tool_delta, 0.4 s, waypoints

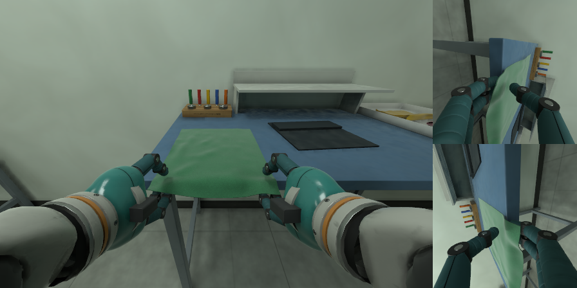R 101 198 213, -9 47 88, 0 88 -47, 18, tips 0 -19 145, 12 16 147, -12 17 147. L -105 197 213, 8 47 88, 0 -88 47, 15, tips 0 16 145, 12 -16 147, -12 -16 147. Base. Head 0 29. Camera 1062, 0 48 88, 100 0 0

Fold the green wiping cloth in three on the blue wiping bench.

R500504501500500500486t500507501i500491500m500492500 L500496502500500500485t500492500i500508500m500508500 B500500500
